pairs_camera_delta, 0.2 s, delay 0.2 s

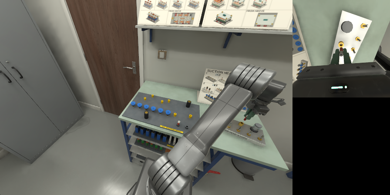R 657 123 699, 0 78 63, -22 61 -76, 13. Base. Camera 1533, 0 -78 -63

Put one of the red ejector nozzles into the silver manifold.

position x=+1 y=+28 z=+24 grip=-6
